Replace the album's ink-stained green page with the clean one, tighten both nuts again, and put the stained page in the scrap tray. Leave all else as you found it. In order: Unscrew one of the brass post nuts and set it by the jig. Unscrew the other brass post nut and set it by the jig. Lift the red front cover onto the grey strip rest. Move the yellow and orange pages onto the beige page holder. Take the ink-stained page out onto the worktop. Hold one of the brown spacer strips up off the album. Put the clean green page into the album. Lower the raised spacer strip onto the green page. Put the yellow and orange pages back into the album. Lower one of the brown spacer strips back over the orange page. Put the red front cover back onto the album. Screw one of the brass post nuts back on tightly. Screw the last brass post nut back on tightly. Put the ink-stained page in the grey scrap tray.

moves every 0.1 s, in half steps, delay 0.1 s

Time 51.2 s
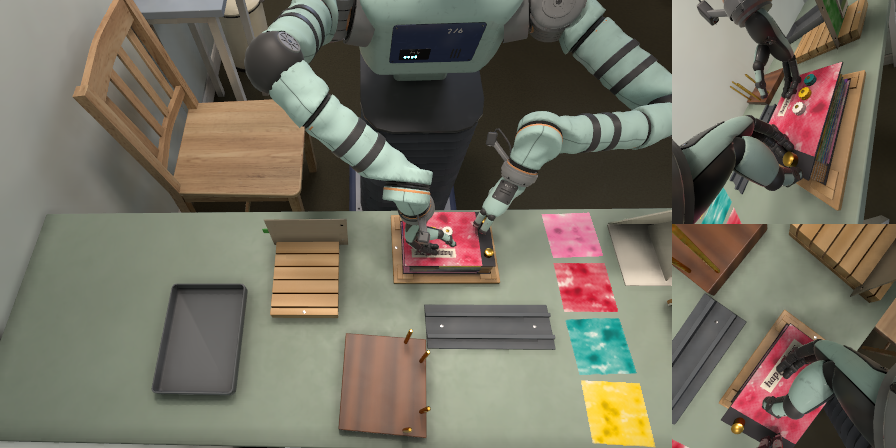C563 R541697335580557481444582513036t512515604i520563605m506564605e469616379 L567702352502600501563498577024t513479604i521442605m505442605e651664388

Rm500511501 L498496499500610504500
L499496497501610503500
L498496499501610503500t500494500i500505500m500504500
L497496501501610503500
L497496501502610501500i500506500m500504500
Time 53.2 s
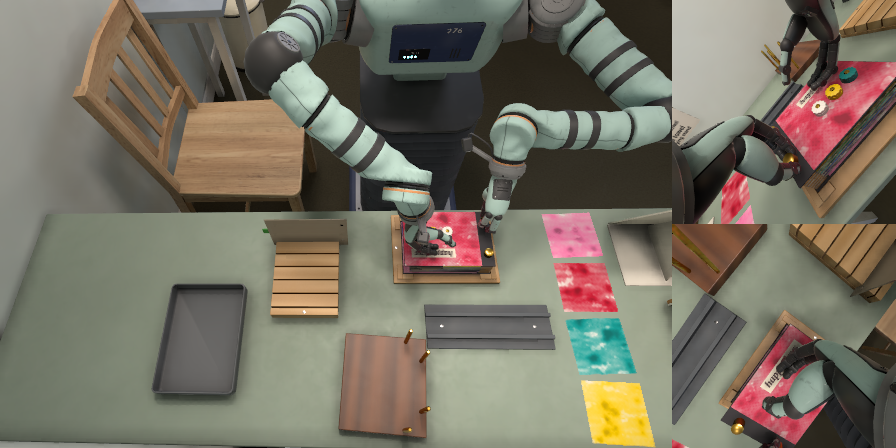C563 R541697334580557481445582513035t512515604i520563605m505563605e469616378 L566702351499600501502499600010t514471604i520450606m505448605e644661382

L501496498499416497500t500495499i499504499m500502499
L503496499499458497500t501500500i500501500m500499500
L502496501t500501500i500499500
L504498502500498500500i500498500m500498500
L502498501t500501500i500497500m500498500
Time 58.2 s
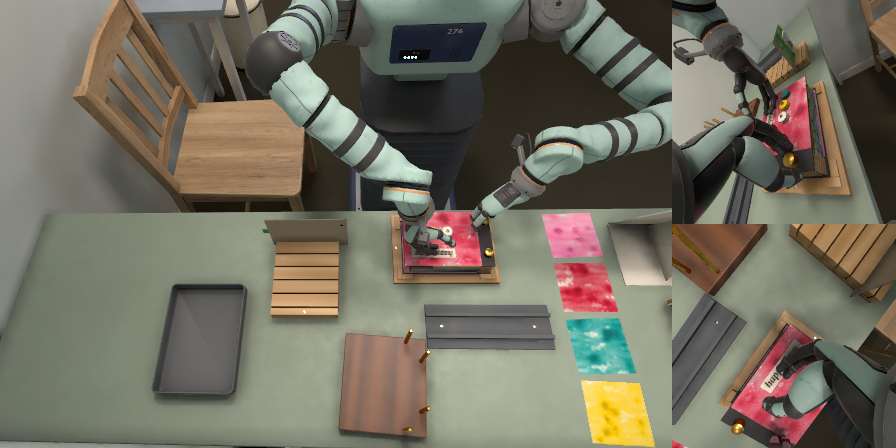C563 R541697334580557481444582513035t512515604i520563605m505563605e469616379 L567701351502600500590498543025t513479604i520441605m505442605e654665390

L498496499501610503500t500496500i500505500m500505500e457520469
L498496499501610503500
L497496501502610501500i500505500m500505500
L496496503502608501500t500497500i500505500m500505500
L497496501500552500500t500497500i500505500m500500499
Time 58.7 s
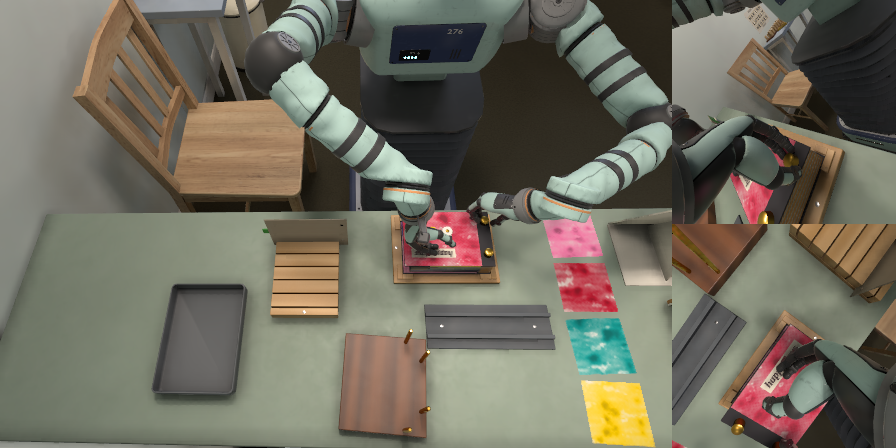C563 R541697334580557481444582513035t512515604i520563605m505563605e469616379 L567701351500600500584500445017t513476604i520447605m505446605e643667382

L497496501500466500500i500505500m500499500
L501498503501410498500i500501500
L502498501500394500500t500497499i499502499m500503500
L500498500499392502500t501493498i499504498m500506498
L498498499499392502500t501490497i499506498m500508498e543490534
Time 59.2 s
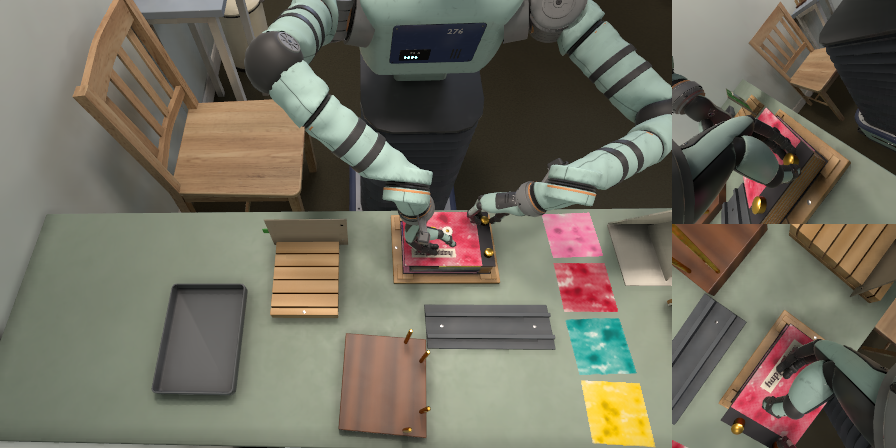C563 R541697334580557481444582513036t512515604i520563605m505564605e469616379 L567701351501600500600499492013t513473604i520449606m506446606e648667386

L498498499499390502500
L499496502499390502500m499505498
L499496502499392502500
L498498499499392502500i498506498e465500471
L498498499500392500500t500492498
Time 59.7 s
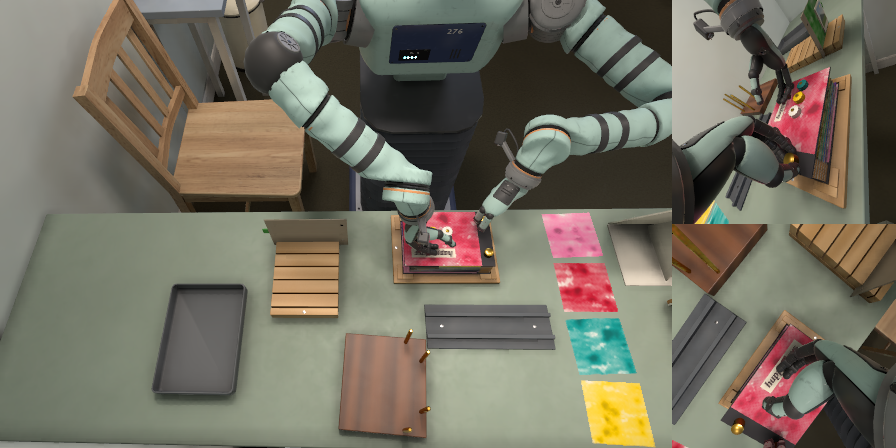C563 R541697334580557481444582513036t512515604i520563605m505563605e469616378 L567701351500600500558499582010t513472604i521450605m505448605e653662389

Rm501511501 L500496500500392500500
L500496500500392500500
L497498501498392499500
L500496500499418497500t500496499i499503499m500502499
L500494500499462497500t500501500i500499500m500499500
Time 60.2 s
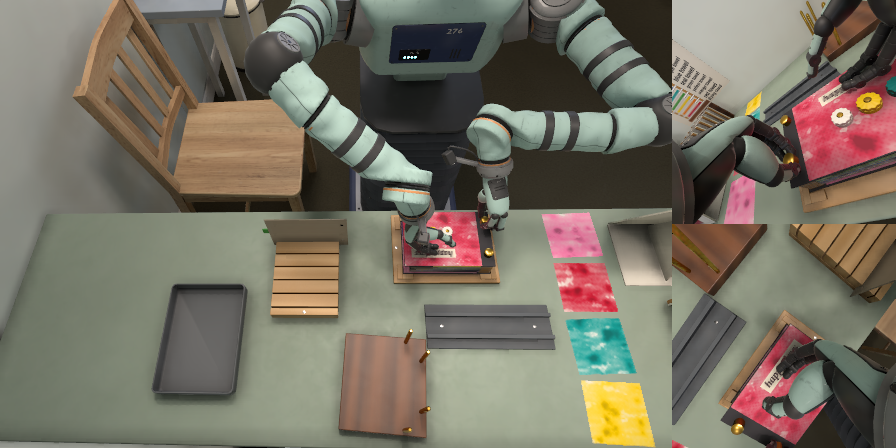C563 R541697334580557481444582513035t512515604i520563605m506563605e469616378 L566701351499600500463500593010t513472604i520450605m505449605e634654375

L502496501
L502498501500498500500t500501500i500498500m500498500
Rm500511501 Lt500502500i500498500m500498500
Lt500503500i500496500m500496500
Lt499506500i500493500m500495500
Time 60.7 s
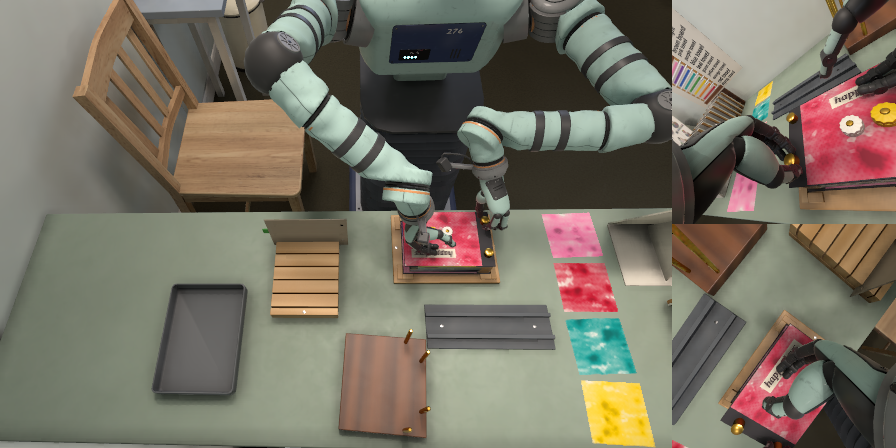C563 R541697334580557481444582513035t512515604i520563605m506563605e469616378 L566701351500600499454500589016t514475604i520447606m505446605e629649373

Lt499504500
hold
L499498502502528501500i500499500m501499500
L501498503502574501500
L503500504500600500500
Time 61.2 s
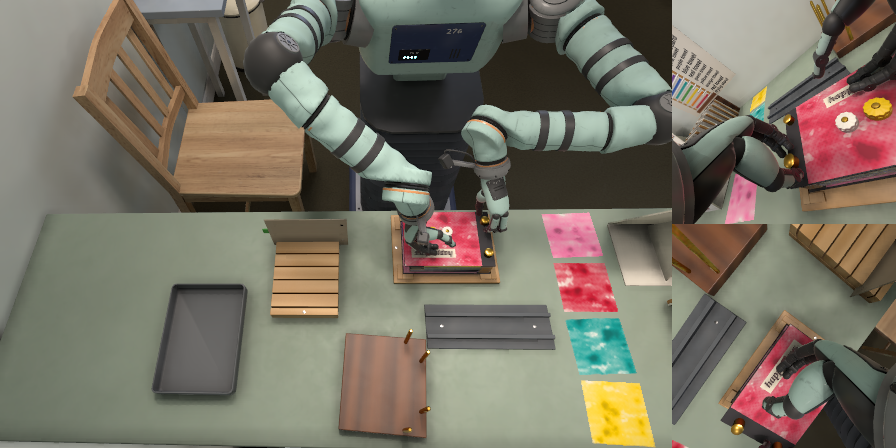C563 R541697334580557481445582513035t512515604i520563605m505563605e469616378 L566701351500600501469499595025t513479604i520441606m505442605e632651374

L504500502497608501500
L502498501499610502500
L500496500499610502500
L500496500499610502500
L500498500499610502500e519512521
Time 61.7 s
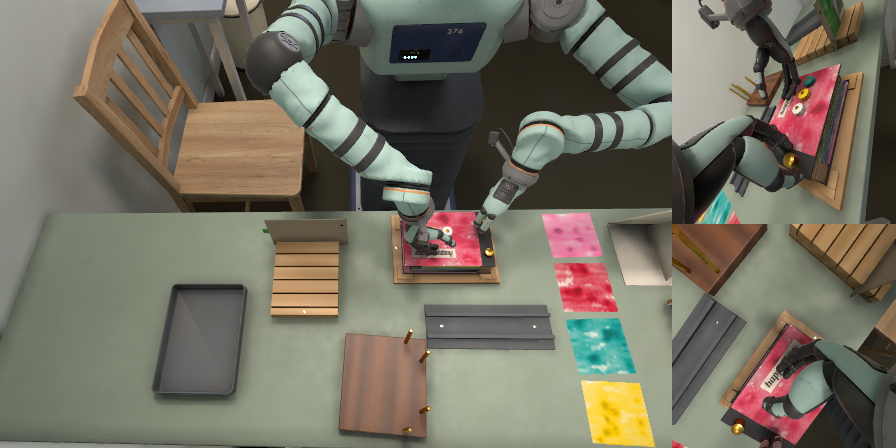C563 R541697334580557481444582513035t512515604i520563605m505563605e469616379 L567701351501600501565498576025t513479604i520441606m506442605e651664388

L500498500501610503500
L500498500501608503500i500501500
L498496499501608503500t500495500i500506500m500504500
L498496499502610501500
L497496501502610501500i500506500m500505500
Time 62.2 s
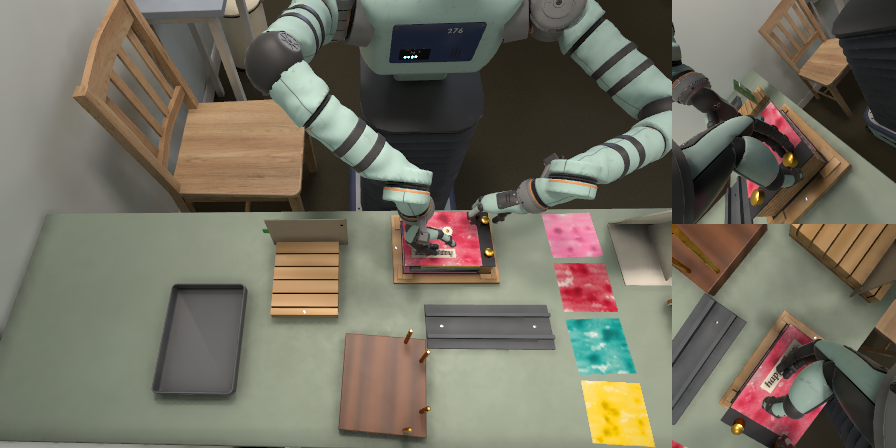C563 R541697334580557481444582513035t512515604i520563605m505563605e469616379 L568701351501600499599499483021t513478604i520444606m506443605e650666388

L496496503502608501500t500496500i500506500m500505500
L497496501500552500500t500496500i500506500m499500500
L497496501501464498500i500506500m500499500
Rm500512501 L501496503501410498500t500499499i499502499m500502499e555516537
L501498503500394500500t500495498i499504498m500505499
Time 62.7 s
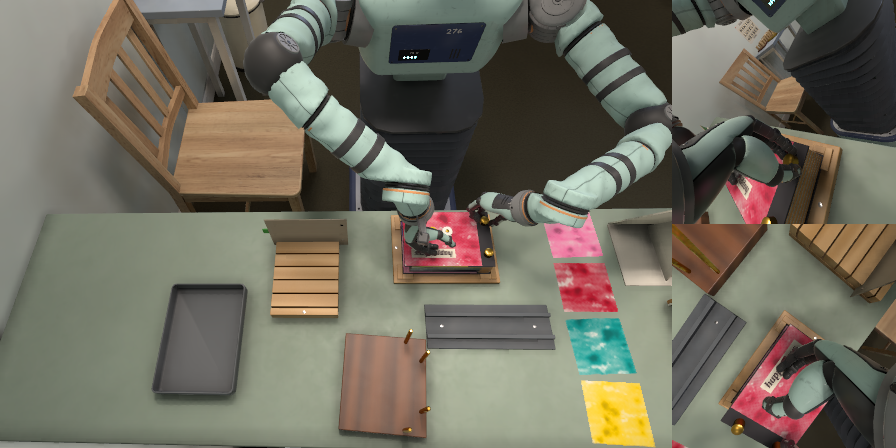C563 R541697334580557481445582513035t512515604i520563605m505563605e469616378 L567701351501600500588499453013t513473605i521451606m505445605e641666381

L500498500499390502500t501491497i498505497m500507498
L498496499499390502500t501490497i498507497
L500496500499392502500e527488523
L500498500499392502500
L500498500499390502500t499492498i499507498
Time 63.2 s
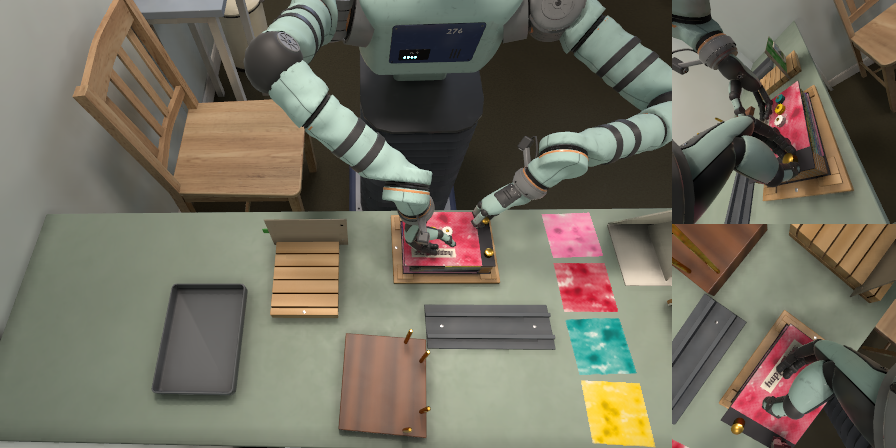C563 R541697334580557481445582513036t512515604i520563605m505564605e469616379 L567701351501600500586499551010t514471604i520450605m506447605e654664391

L500496500499390502500
L501494498500390500500
L500494500498392499500
L500494500498392499500t498491497m499506498
L500494500498392499500
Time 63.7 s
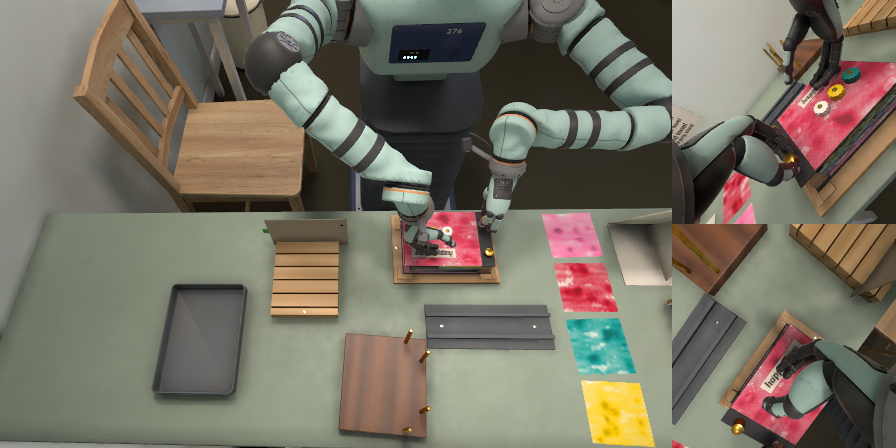C563 R541697334580557481445582513035t512515604i520563605m505563605e469616378 L567701351499600501499499600010t514472604i521450606m506448605e644660382

L500494500499414497500e419408456
L499492502499448497500e433370477
L502490501500474500500e455380495
L504490500500490500500e479442502
L502496501500498500500e493486501
